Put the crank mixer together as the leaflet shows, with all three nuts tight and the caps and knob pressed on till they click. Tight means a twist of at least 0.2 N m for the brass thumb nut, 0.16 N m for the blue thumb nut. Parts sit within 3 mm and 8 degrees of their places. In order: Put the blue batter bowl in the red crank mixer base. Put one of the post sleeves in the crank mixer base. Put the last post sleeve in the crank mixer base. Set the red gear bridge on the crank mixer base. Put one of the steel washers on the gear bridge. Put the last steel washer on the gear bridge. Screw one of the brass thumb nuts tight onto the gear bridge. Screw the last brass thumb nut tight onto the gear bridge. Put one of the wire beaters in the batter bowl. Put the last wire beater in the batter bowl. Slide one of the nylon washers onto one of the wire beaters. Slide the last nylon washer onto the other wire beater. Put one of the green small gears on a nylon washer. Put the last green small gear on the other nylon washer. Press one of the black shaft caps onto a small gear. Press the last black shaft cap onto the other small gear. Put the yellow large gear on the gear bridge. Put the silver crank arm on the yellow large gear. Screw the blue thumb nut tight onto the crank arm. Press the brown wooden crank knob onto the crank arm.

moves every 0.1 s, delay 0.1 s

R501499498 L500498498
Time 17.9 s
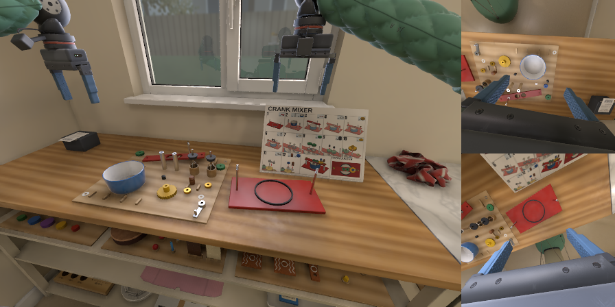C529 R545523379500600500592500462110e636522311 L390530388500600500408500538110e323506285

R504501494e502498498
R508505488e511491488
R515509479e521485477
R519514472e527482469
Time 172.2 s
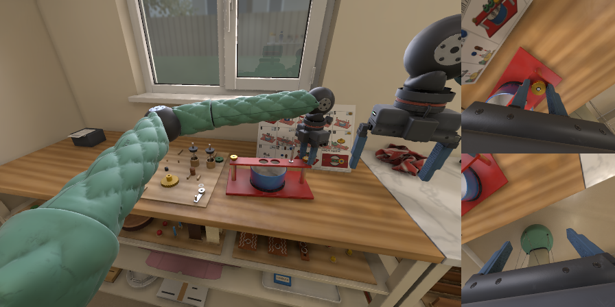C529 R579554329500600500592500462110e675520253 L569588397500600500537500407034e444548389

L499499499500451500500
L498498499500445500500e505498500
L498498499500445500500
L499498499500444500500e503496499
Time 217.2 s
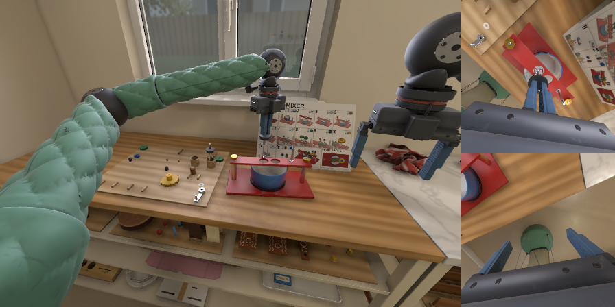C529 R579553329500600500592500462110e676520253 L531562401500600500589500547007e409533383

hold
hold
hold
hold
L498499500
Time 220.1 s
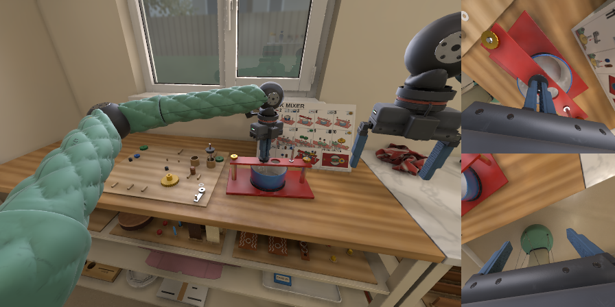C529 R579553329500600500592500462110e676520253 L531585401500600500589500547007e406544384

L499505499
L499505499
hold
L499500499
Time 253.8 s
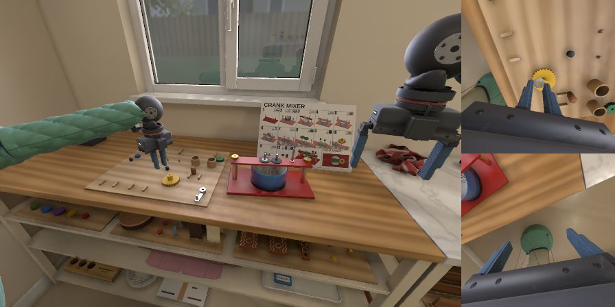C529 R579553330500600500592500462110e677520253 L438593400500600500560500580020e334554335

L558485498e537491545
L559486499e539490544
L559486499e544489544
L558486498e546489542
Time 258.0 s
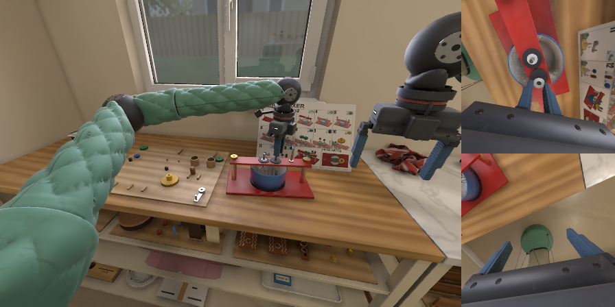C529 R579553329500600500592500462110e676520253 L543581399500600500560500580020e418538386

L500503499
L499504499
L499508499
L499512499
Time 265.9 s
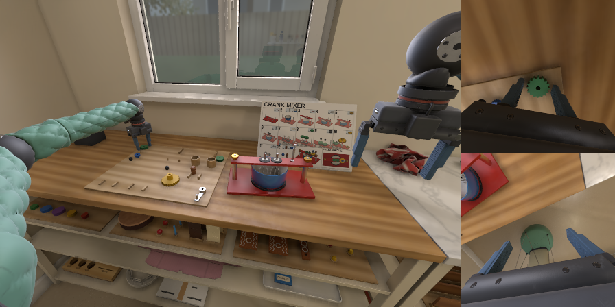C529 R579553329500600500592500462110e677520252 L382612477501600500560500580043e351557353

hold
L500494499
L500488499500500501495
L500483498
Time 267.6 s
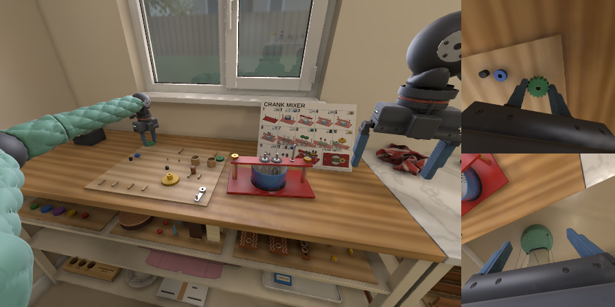C529 R579553329500600500592500462110e677520252 L399603468500600500560500580042e349554351

L550486474500499500500
L550485474e509496509
L551485474e510494509
Re499499504 L551486474e513495512
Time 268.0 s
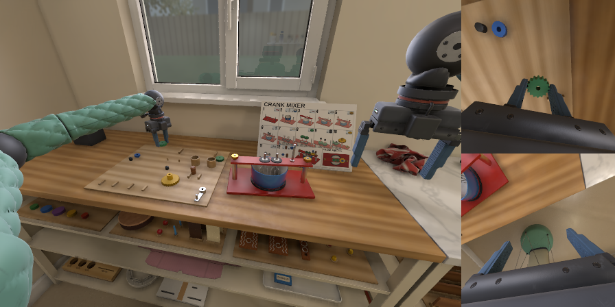C529 R579553329500600500592500462110e677520252 L419599458500600501559500581042e350553352

L550486474499499500500e515497514
L550485474e516497515
L549486475e517497515
L550485475500499499500e519494516
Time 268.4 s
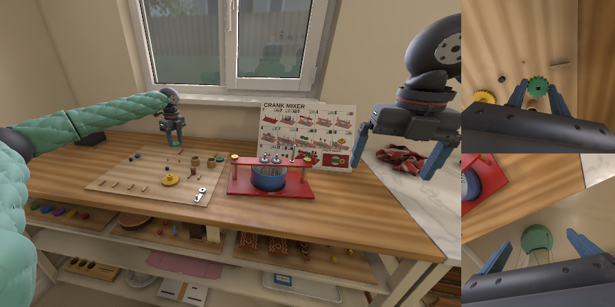C529 R579554329500600500592500462110e677520252 L439594447500600500558500581042e354552356

L550485474
L550484474
L549485474
L550486474500499500500e527492520
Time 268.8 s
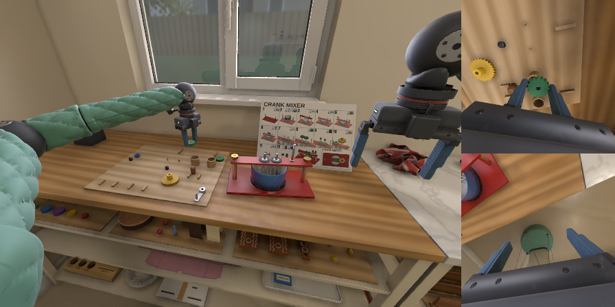C529 R579553329500600500592500462110e676520252 L459588437500600500557500582042e360549361

L551486474
L551485474
L551486473
L548487475499499500500e533493520
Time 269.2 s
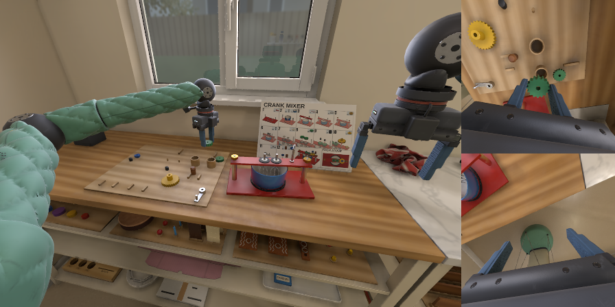C529 R579553329500600500592500462110e676520253 L480583426500600500557500582042e371546368

L549487475e536490520
L549486474500499500500e536491519
L551487473e539492519
L550488474500499500500e540491518
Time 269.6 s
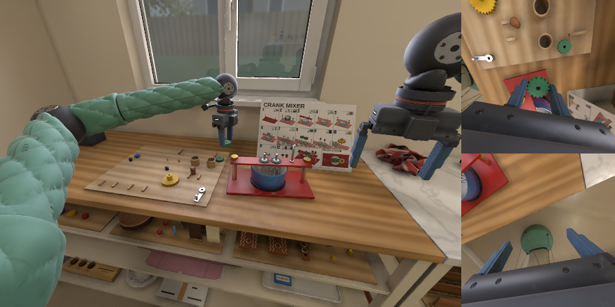C529 R579553329500600500592500462110e676520253 L500578416500600500555500583042e384541375

L549489474
L549489475500499499500
L548490475
L541493478e538495512
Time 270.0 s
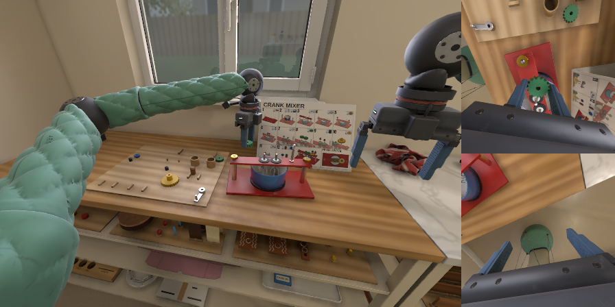C529 R579553329500600500592500462110e676520253 L520574406500600500554500584042e400538381

L534496482e534496510
L525499486500499500500e528499508
L517500490e521502506
L508501495e511502503
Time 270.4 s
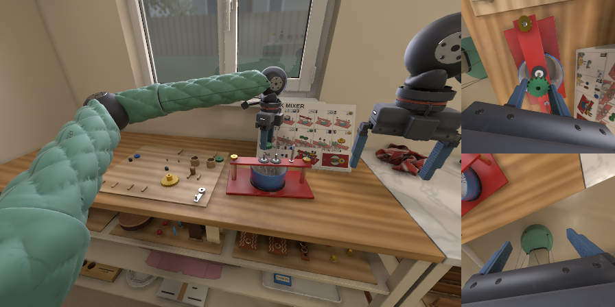C529 R579553329500600500592500462110e676520253 L533574399500600500554500584042e410536383

L502499498
L499498499
hold
hold
hold
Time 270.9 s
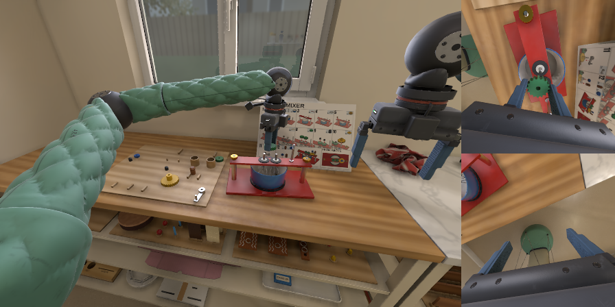C529 R579553329500600500592500462110e676520253 L535574398500600500554500584042e410535383

L498499500
hold
L498499499
hold
L499499499
hold
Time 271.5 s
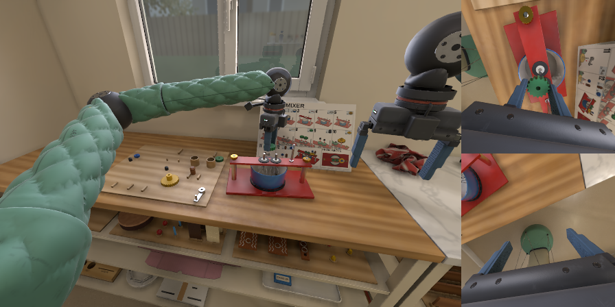C529 R579553329500600500592500462110e676520252 L534574398500600500554500584042e410535383

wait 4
L496502502
L492506504
L491509505
L492509504
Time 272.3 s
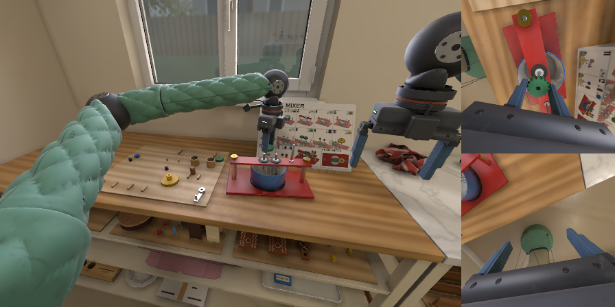C529 R579553329500600500592500462110e676520253 L532576400500600500554500584042e408537383

L494508502
L497507501
L499504500
hold
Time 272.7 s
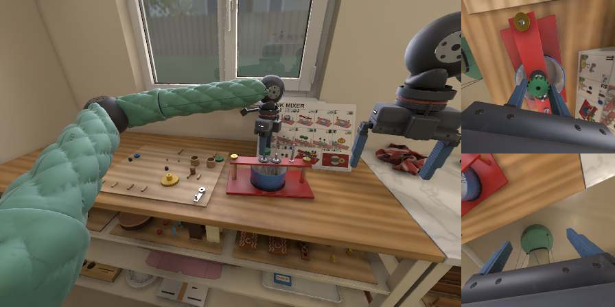C529 R579553329500600500592500462110e676520252 L531580401500600500553500584042e407539383

hold
L499500499
L499502499
L499504499
L499504499
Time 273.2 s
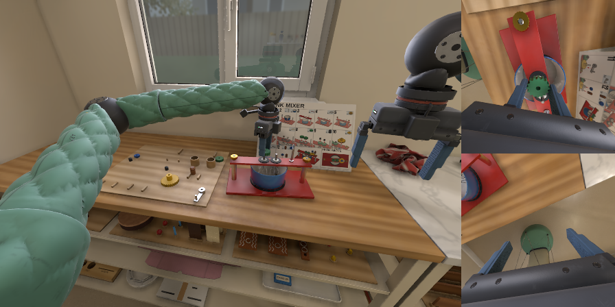C529 R579553329500600500592500462110e676520253 L531581401500600500554500584042e406540383

L499507499
L500511499
L500511499
L500508499
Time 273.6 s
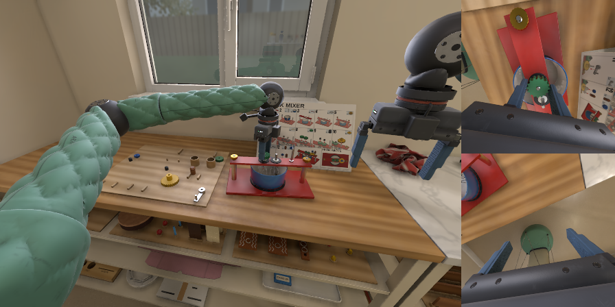C529 R579553329500600500592500462110e676520252 L531585401500600500554500584042e406542383

L499504499
hold
hold
hold
L500498499500500500514
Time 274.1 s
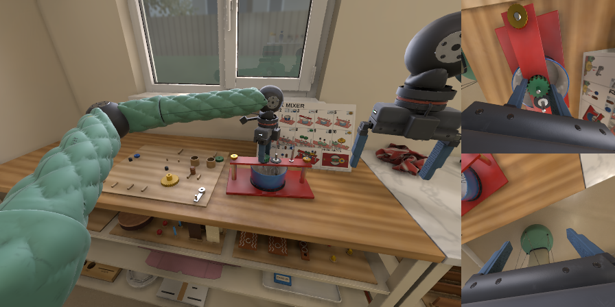C529 R579553329500600500592500462110e676520253 L531587401500600500554500584042e406543383

L500498499500500500509
hold
L499499499
hold
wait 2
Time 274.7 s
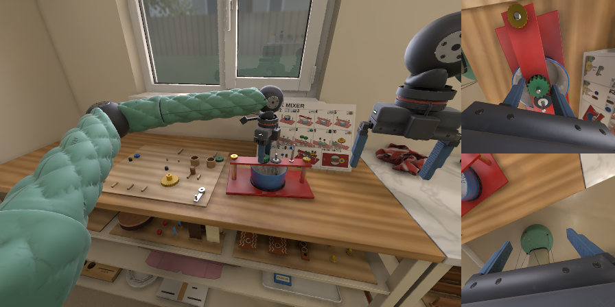C529 R579553329500600500592500462110e676520252 L531587401500600500554500584051e406543383

L499491499500501500504
L498484501e503493500
L493482505500503500500
L487488511500506500500
L478495519500510500500
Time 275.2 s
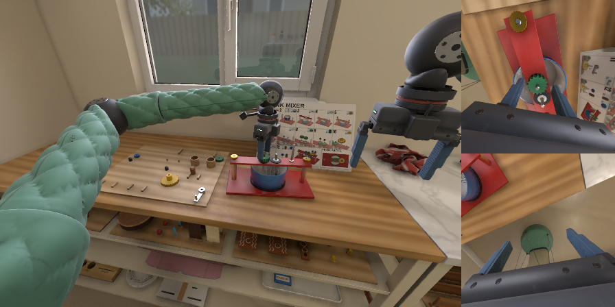C529 R579553329500600500592500462110e676520253 L529582402500600500556500583055e404540383

L471501525500513500500
L465506531500516500500e478510494
L462509534500518500500e479512494
L460513535501518500500e478512493
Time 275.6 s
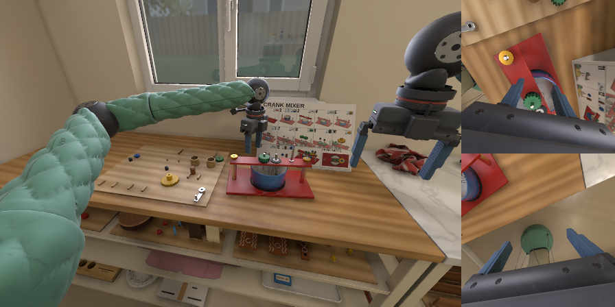C529 R579553329500600500592500462110e676520252 L517583414500600500572500570055e395543380

L461516535501518500500e482513494
L462516534500518500500e483514494
L462519535500518500500e486514495
L464521532501517500500
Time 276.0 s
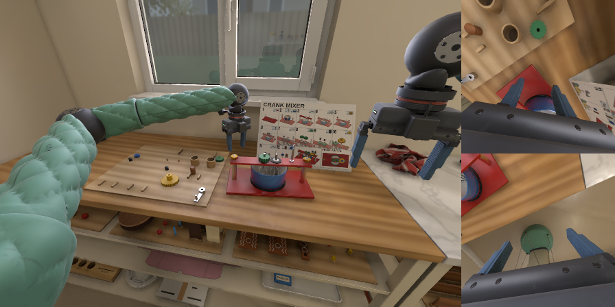C529 R579553329500600500592500462110e676520252 L501590429500600499587500549055e386548376

L467523530501516500500
L471523526501514500500
L478522519500511500500
L487517512501507500500
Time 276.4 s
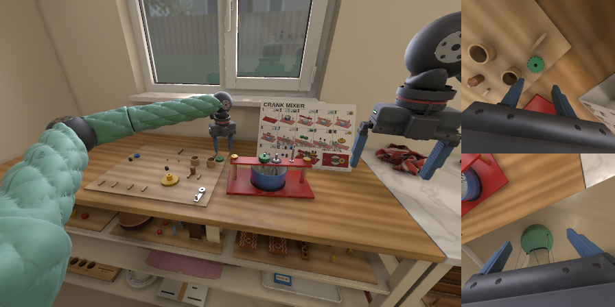C529 R579553329500600500592500462110e676520252 L489600441501600499596500529055e381553374

L494513506501503500500
L498506501
hold
hold
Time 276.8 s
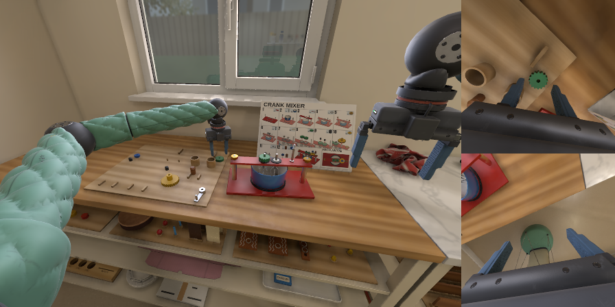C529 R579553329500600500592500462110e676520252 L486606444501600500597499525055e380555374

hold
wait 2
L502498499
Le508497504
L502498498
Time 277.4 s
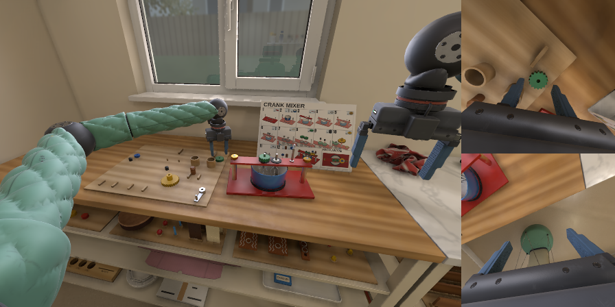C529 R579553329500600500592500462110e676520252 L486605444501600500597499525055e380554374

hold
hold
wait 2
L500498499
hold
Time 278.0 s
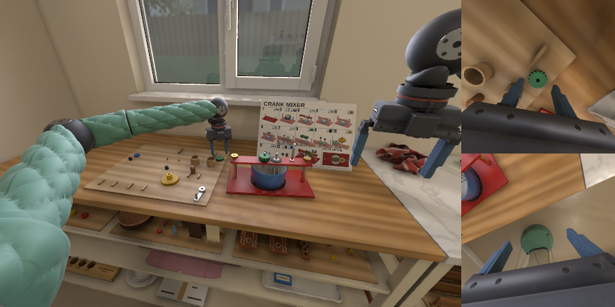C529 R579552329500600500592500462110e676519252 L486605444501600500597499525055e380553374

hold
L500504500
L499510500
L499514500
L500512499
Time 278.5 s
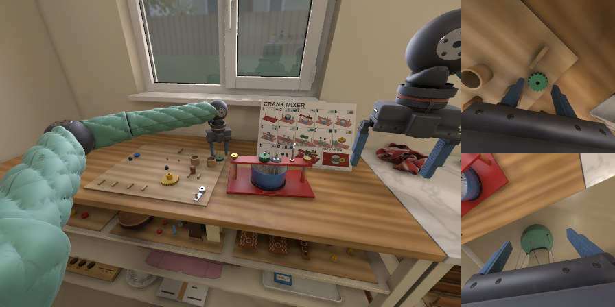C529 R579552329500600500592500462110e676519252 L486608444501600500597499525055e380555374

L501509499500501501500
L501506499
L500502499500500500500
hold
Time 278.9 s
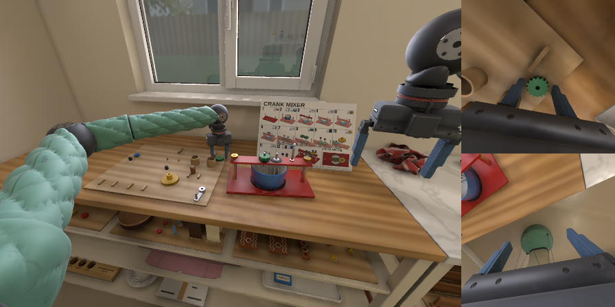C529 R579552329500600500592500462110e676519252 L486612444500600500597500524055e380556374

L500498499
hold
L501498499500500500484
hold
hold
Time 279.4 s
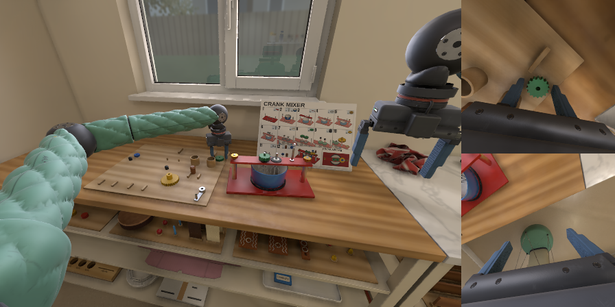C529 R579552329500600500592500462110e676519252 L486612444500600500597500524042e380556374

hold
hold
L500492499500500500496
L500486499
L500482499
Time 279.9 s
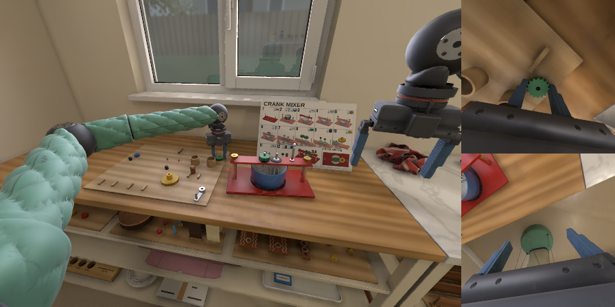C529 R579552329500600500592500462110e676519252 L486610444500600500597500524042e380555374

L500484498
L501489498
hold
hold
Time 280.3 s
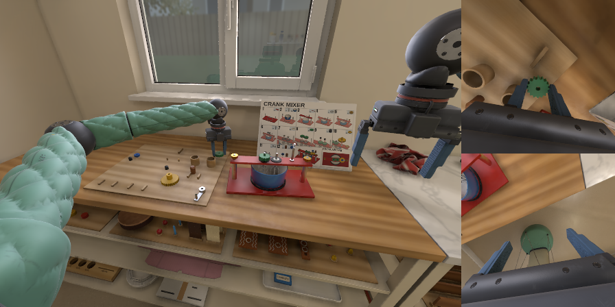C529 R579552329500600500592500462110e676519252 L486606444500600499597500524042e380554374

hold
L506496494500497500500
L513493489500493500500
L521487484501489500500e514495507
L527481480500486500500e518493509
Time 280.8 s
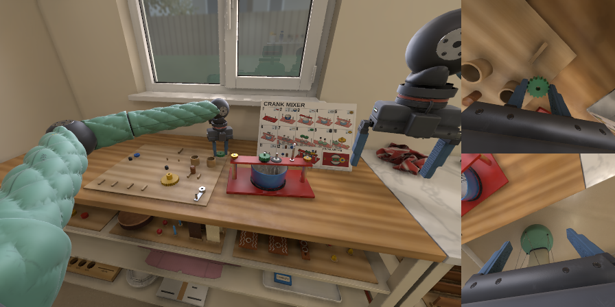C529 R579552329500600500592500462110e676519252 L490604441500600500595500530042e382553375

L532475475500483500500e521491510
L535473473500482501500e525489511
L536470473500481500500
L537469472499481500500
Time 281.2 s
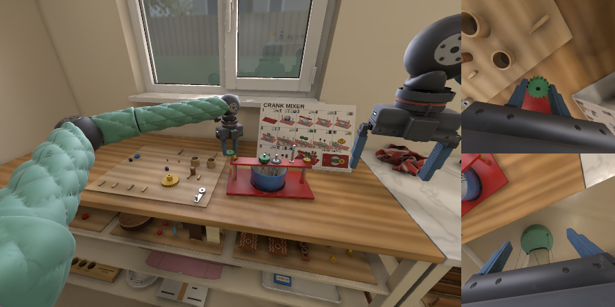C529 R579553329500600500592500462110e676520252 L502596432500600500585500552042e389549378

L537471472499480500500
L538472471500480500500e532487511
L537473472500480500500e532486510
L535475473500481500500e532486509
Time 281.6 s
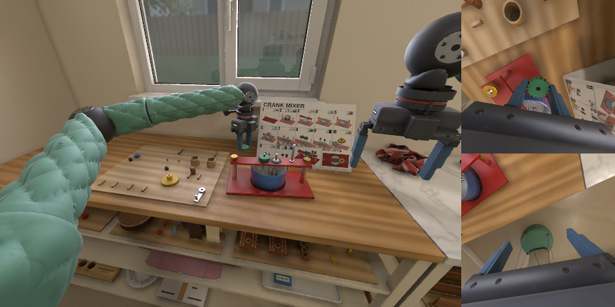C529 R579553329500600500592500462110e676520252 L517585420500600500567500574042e399543381

L535478472500481500500e531487508
L535481473500481500500
L536483472500481500500
L535487473500482500500
